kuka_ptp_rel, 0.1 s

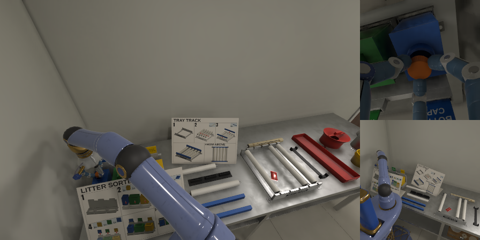R joints -37 61 15 46 -14 74 3, 523 427 174, 0 -1 -100, 71 71 0, 24, tips 0 -20 146, 17 10 146, -18 10 146. Torso joints 589. Base. Camera 24 131 827, 77 -18 -61, -23 -97 0

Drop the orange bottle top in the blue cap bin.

PTP_REL {A1 -0.15, A2 0.20, A3 -0.01, A4 -0.46, A5 0.00, A6 0.26, A7 0.04}
GRIP(9.8)
